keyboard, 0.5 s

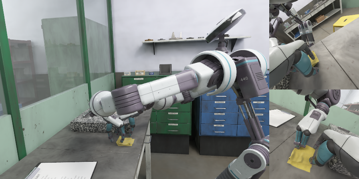R -85 517 1170, -15 97 -19, -98 -11 18, 23, tips 21 28 153, 22 88 155, 9 54 93. L -130 527 1102, 3 100 -5, -98 4 18, 22, tips 21 -28 153, 22 -88 155, 9 -54 92. Camera 1401, -1 19 98, 100 4 0

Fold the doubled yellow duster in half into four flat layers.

R> x1 L> d2 r19 s2 i1 j2
